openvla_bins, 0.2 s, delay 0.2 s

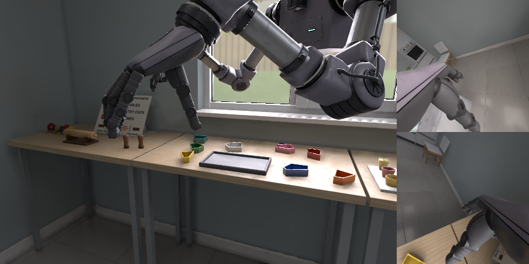R -149 -201 1187, 1 97 23, -98 6 -21, 96, tips 15 -12 123, 26 105 124, 5 106 125, -11 40 67, -27 38 59. L -62 -11 383, 1 97 23, 98 -6 21, 96, tips 15 12 123, 26 -105 124, 5 -106 125, -16 -106 122, -40 -102 103. Base. Camera 429, -1 -97 -23

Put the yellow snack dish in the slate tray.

131 140 131 128 128 128 245 128 134 129 127 123 128 128 123 128 128 128 128 128 128 128 128 128 128 128 128 128 255 128 128 128 128 128 128 128 128 128 128 128 128 128 128 128 128 128 128
